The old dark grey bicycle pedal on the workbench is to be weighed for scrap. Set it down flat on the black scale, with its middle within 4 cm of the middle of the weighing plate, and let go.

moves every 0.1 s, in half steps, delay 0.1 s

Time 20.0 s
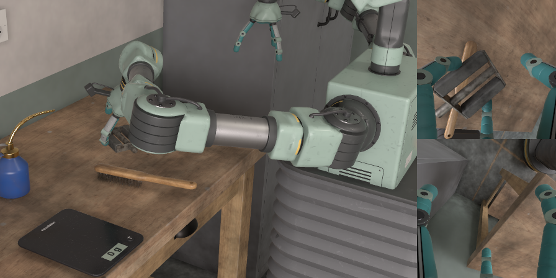C526 R546668754500600499452499412142t500418647i571541647m429541647e613626737 L451679619474587541453451573090t500562647i543477647m457476647e483631529

L468496369
L469498371
L469502371
L468506372
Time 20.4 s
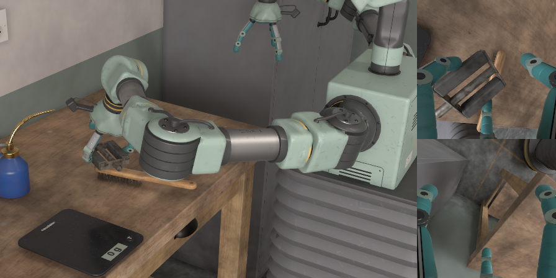C526 R546668754500600499452499412142t500418647i571541647m429541647e613626737 L445679596474587541452451573090t500562647i543477647m457476647e490634511

L468512372
L468520372
L471530377
L475544392
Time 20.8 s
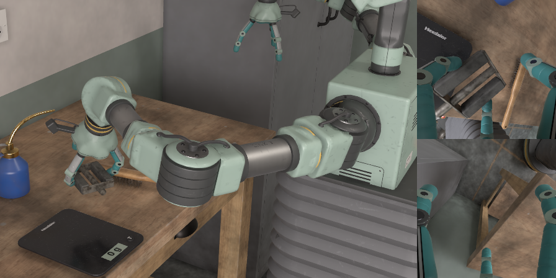C526 R546668754500600499452499412142t500418647i571541647m429541647e613626737 L440682573474587541452451573090t500562647i543477647m457476647e498638497

L481558410
L487564435
L491564457
L495556476e503508498
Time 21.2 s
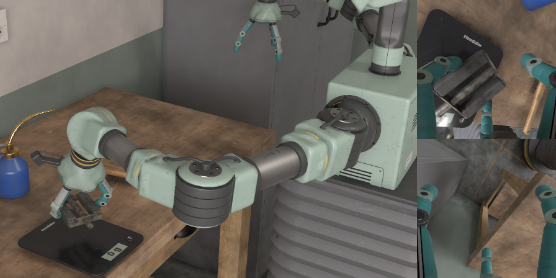C526 R546668754500600499452500412142t500418647i571541647m429541647e613626737 L436693558474587541452452573090t500562647i543477647m457476647e505643489

L499548488
L502536493
L505528496
L503516498
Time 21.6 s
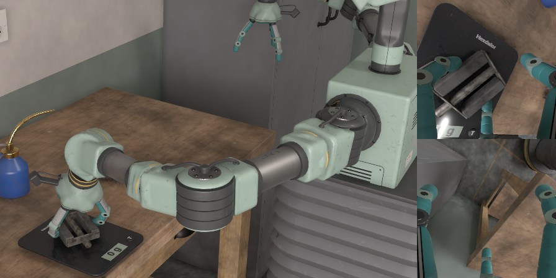C526 R546668754500600499452500412142t500418647i571541647m429541647e613626738 L435702556474588541452452573090t500562647i543477647m457476647e506645488

L502510499
hold
hold
hold
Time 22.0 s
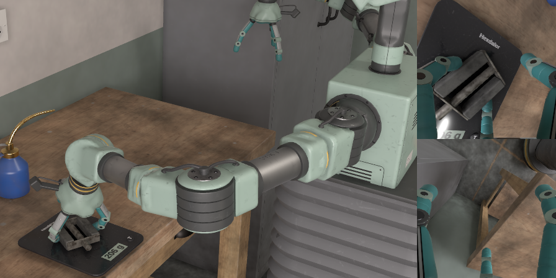C526 R546668754500600499452500412142t500418647i571541647m429541647e613626738 L435704556474588541452452573090t500562647i543477647m457477647e506645488

Li497501500m503501500
Li499500500m500500501
L502496499t500502500i501499500m499499500
L503492500t500503500i502498500m498498500
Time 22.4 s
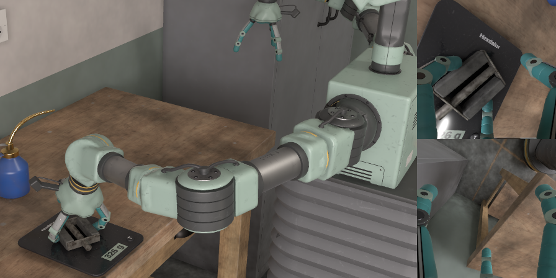C526 R546668754500600499452500412142t500418647i571541647m429541647e613626738 L435704556474588541452452573091t500562647i544478647m456477647e506645488

L503480500t500505500i503497500m497497500
L503462500t500507500i510493500m490493500
L504432499t500506500i512492500m488492500
L510408500t500501500i510493500
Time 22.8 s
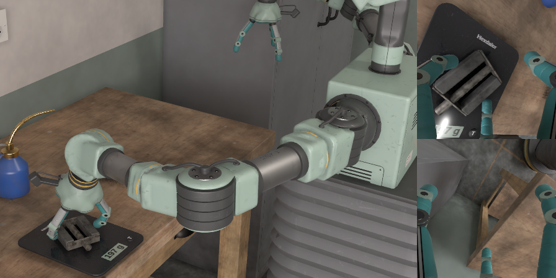C526 R546668754500600499452500412142t500418647i571541647m429541647e613626738 L435700556474588541452452573105t500568647i550473647m450472647e506645488

L517394500t500497500
L522394499
L523412498
L522436499
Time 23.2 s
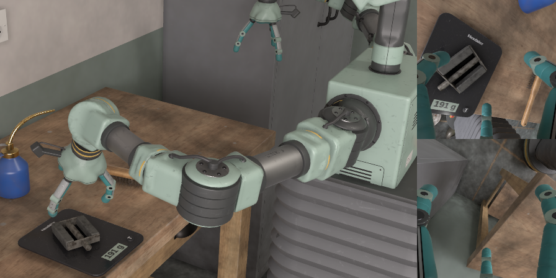C526 R546668754500600499452500412142t500418647i571541647m429541647e613626738 L438683556474587541452451573115t500566647i557468647m443468647e507641487

L514464499
hold
L503494500
hold
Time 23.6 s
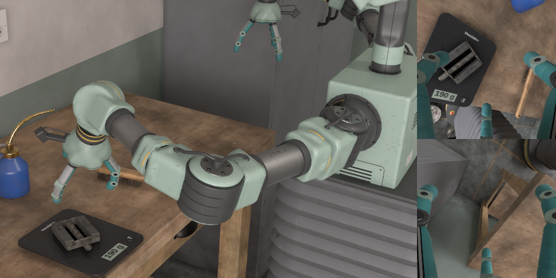C526 R546668754500600499452500412142t500418647i571541647m429541647e613626738 L440677556474588541452452573115t500566647i557468647m443468647e508640487

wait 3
L503498500
L504498502
hold
hold
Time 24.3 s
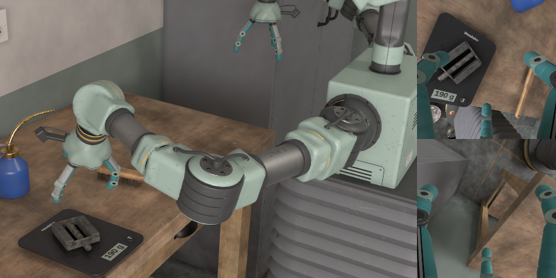C526 R546668754500600499452500412142t500418647i571541647m429541647e613626738 L440677556474588541452452573115t500566647i557468647m443468647e507640487

hold
hold
hold
hold
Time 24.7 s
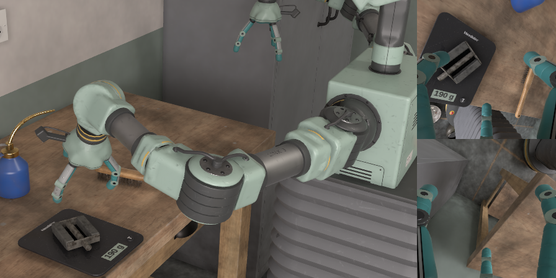C526 R546668754500600499452500412142t500418647i571541647m429541647e613626738 L440677556474588541452452573115t500566647i557468647m443468647e507640487

hold
hold
hold
hold
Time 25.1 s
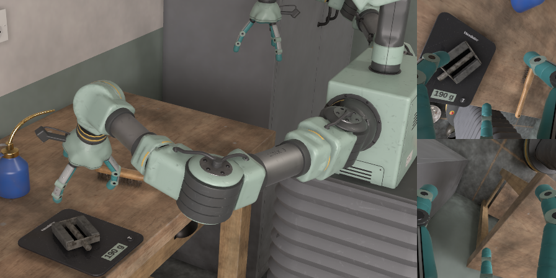C526 R546668754500600499452500412142t500418647i571541647m429541647e613626738 L440677556474588541452452573115t500566647i557468647m443468647e507640487

done
